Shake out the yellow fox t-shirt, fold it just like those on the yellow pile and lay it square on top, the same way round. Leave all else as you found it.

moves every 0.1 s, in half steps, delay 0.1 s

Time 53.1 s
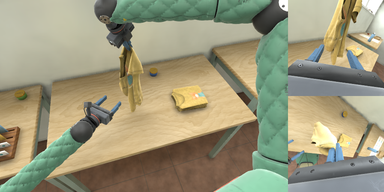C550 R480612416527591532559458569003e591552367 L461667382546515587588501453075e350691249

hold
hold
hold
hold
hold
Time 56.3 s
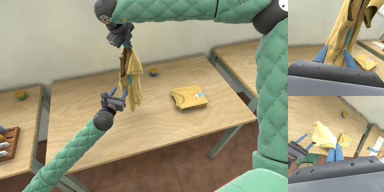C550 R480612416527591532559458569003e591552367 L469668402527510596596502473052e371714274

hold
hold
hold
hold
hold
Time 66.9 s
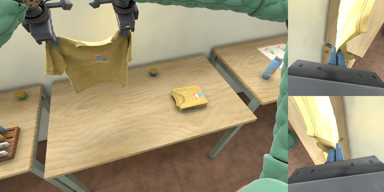C550 R478587399488590543478456587003e610552364 L420586381487590542524544413003e354601283

R457712597e468586563 L453718597
R484580530 L482586533
R512462468 L512464470
R528424444 L531424445
R530432451 L534430455
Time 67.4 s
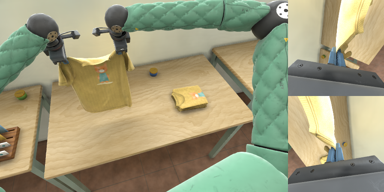C550 R469617415490591541477458588003e606563374 L411618398489591539525541412003e350615283

R517462477 L522460483
L500496514
R478518527
R478516519 L478518519
hold
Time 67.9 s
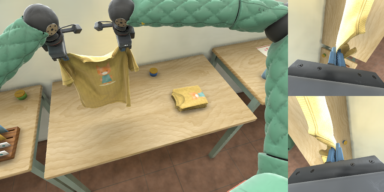C550 R472611411490591540478458588003e605562372 L415612394488591539525541412003e352613283

hold
hold
hold
hold
hold
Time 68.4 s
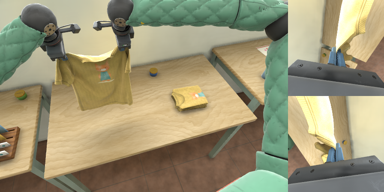C550 R473609409490590541478457588003e606561372 L415610392488591540524542413003e351612283

hold
hold
hold
hold
hold
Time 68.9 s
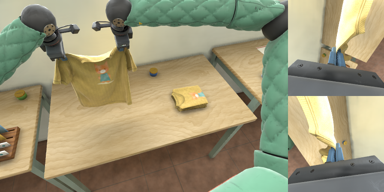C550 R471610410490591541477458588003e605561372 L414611393488591540525541412003e351612283

hold
hold
hold
hold
hold
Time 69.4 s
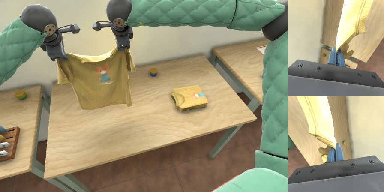C550 R472610410490591541477458588003e605561372 L414611393488591540525541412003e351613283

hold
L504496497
hold
hold
hold
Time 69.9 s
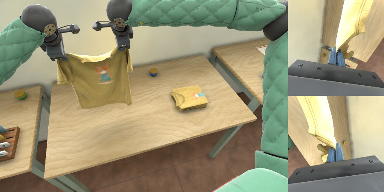C550 R472610410490591541478458588003e605561372 L414611393488591540524541412003e351612283

hold
hold
hold
hold
hold
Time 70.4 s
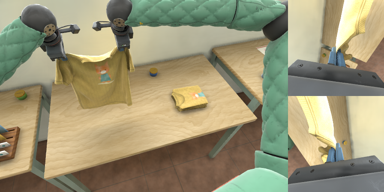C550 R472610410490591541478458588003e605561372 L414611393488591540525541412003e351612283

hold
hold
hold
hold
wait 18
R504498497e487502508 Le501498504
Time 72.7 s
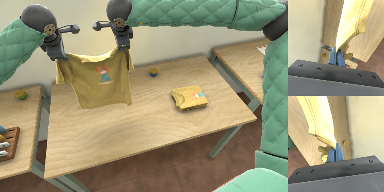C550 R472610410490591541478458588003e605561372 L414611393488591540525541412003e351612283

Re487498510 L504498497
Re488494512 Le499492504
Re488494514 Le499494504
R502498500e488490516 Le499488504
Re488488516 Le496486503
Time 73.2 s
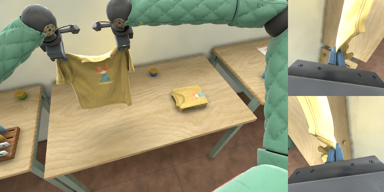C550 R472610410490591541478458588003e605558373 L414611393488591540525542412003e350610282

R504498497e488484516 L504498499e496484503
Re488482518 Le496484501
Re488482518 Le496482501
Re486484518 Le496482501
Re486484518 Le498482502
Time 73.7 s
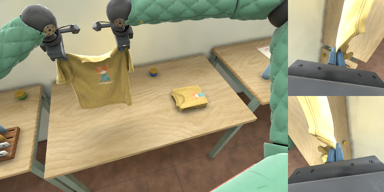C550 R472610410490591541478458588003e605551375 L414611393488591540525542412003e349604280

Re486482518 Le498480502
Re486482518 Le498480502
Re486484516 Le498482502
R504496497e486490514 L504496497e499486504
Re486494514 Le501488504
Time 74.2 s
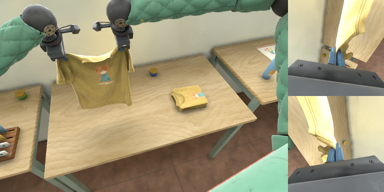C550 R472611410490591541477458588003e605544377 L414611393488591540524541412003e348598278

Re488496512 L504494497e501492506
Le501496506
hold
hold
hold
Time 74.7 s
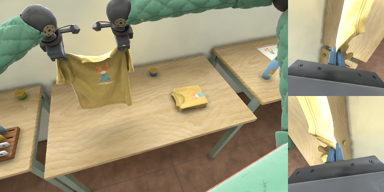C550 R472610410490591541477458588003e605541378 L414611393488591540525542412003e347595278

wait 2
R485498522 L476500517
R465500551 L451504541
R457508581 L443512571
R461512596500500500500e439538525 L458516593e522508557
R470518605e441542524 L470518607e532506572
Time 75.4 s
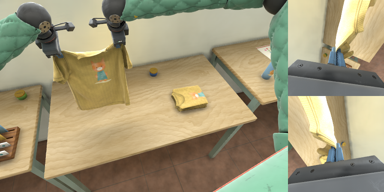C550 R466611419490591541477458588003e598545381 L406612401488591540525541412003e348597280

R472518607e439546523 L475514611e537506578
R474522605e435554523 L474518605e539512577
R472520603e426556522 L472520603e543514579
R472524601e424560523 L470524601e548516580
R470526603e418566520 L468526603e552516584
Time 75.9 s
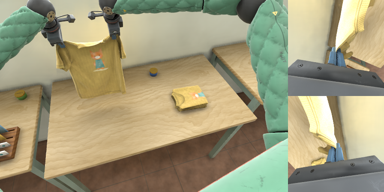C550 R458617447490591540478459588003e586554386 L398619429489591539525541412003e356597296

R473532599e418568518 L473530595e551516580
R479536582 L481538579
R491542540 L493546537
R503548494 L505552493
R517556449 L517554449
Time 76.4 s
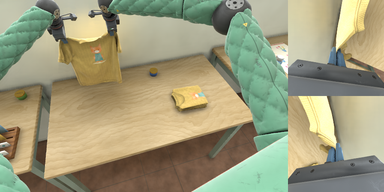C550 R451628469490591540478459588003e572565389 L392629450489591539525541412003e364601309

R525558422504500501500 L528558423504500501500e470538458
R532564409506500501500 L532562411508502503500
R529564407508500503500 L530564411508502503500
R530572411508500503500e521512505 L528568411508500503500
R527574419506498503500 L527570418508500503500
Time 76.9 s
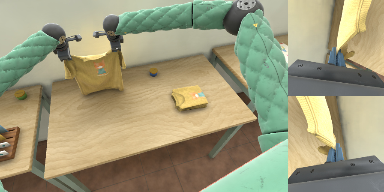C550 R457644451489589545478454586003e584566390 L397645432487589544523546414003e354609294

R528578423506500503500 L527574421508500503500
R526578424508500503500 L528578423508500501500e481536452
R526572424508500503500 L528576425508500501500
R527572421508500501500 L526574426508500503500
R527574421508500503500e487536510 L526576424508500503500
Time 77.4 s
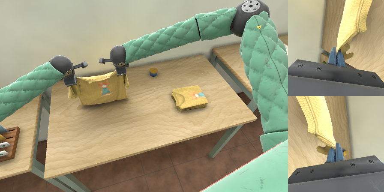C550 R462664431486585552479447582003e589568391 L403665412485585551523553418003e347618277

R526576424510500503500 L526578424508500503500
R524576426508500503500 L526578424508500503500
R524574426508500503500 L526574426508502503500
R524572426508500503500e477552511 L526570426508502503500
R524568428508500503500 L522568428508500503500
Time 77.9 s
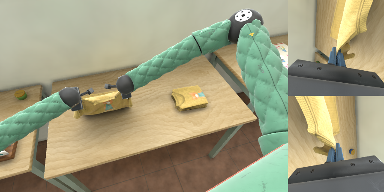C550 R468684411485580558481440578003e588577393 L409685393483580558521560423003e343627263

R518542453506500501500 L513542452
L507516481
R502498498
hold
hold
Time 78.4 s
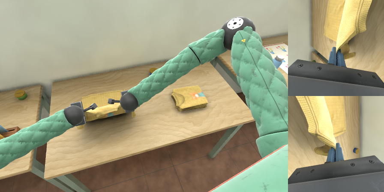C550 R471693402484577562481436575003e586583395 L411695383482578561520563425003e342631257

hold
L502494498
hold
hold
hold
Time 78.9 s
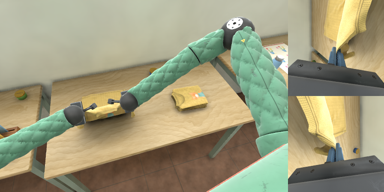C550 R471694401484577561481436575003e586583395 L411695383482578560520563425003e342631256

hold
hold
hold
L502496498
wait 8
R509500489505490493500 L506500487499512510500
R513504478510482486500 L509504477499524520500
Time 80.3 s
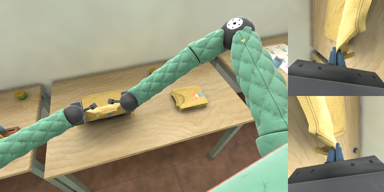C550 R471694402484577561481436575003e586583395 L411695383482578560520563425003e342631256

R515510464512476482500 L513510462498530527500e497490490
R514514456512478482500 L516516455498528527500
R519522447511476480500e457496496 L519524447498528527500
R520532443509478481500e453502496 L518532443498528527500
R522538442510480482500e455510498 L518536441497526525500
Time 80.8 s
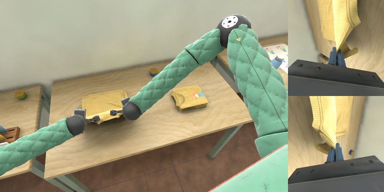C550 R474698392483574565459434563003e580580394 L413698375481575564490563423003e341629252

R521540445508484487500e455524498 L520540441497522521500
R520542443507490491500e460534502 L520542441500514514500
R518540443506496497500e464544503 L520540441503504506500
R520542439506500501500e464556503 L520540439504500501500
R520542439e464554501 L522538440506500501500
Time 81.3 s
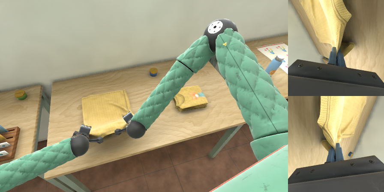C550 R479709378482571568445436553003e570586394 L417709360480572567468559426003e340632245

R522542438505502503500 L520538441506498499500
R520536443505504505500 L520536443506494497500
R520536443503508508500 L520534443507490493500
R520534443502510512500 L521532445509488489500
R519528447500512516500 L519528447510486484500
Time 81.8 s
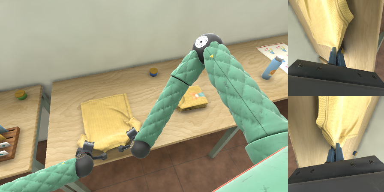C550 R483719363482568571449432552003e563601394 L422719345479569570472564428003e341638238

R519524451500514516500e494564499 L517524451512482482500
R518524457501516518500e495566497 L516522455512480482500
R515522460501516518500e497564496 L515520462511480480500
R512518468499514518500e508558497 L512516470509482481500
R511510474496514517500e512544498 L511512474507482481500
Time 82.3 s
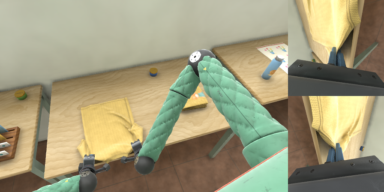C550 R487726351481565574467425557003e562618394 L426726333478565573494573432003e342643231

R508504485 L508506485504488487500
R503500494499504504500
L502498498
R502498500
hold
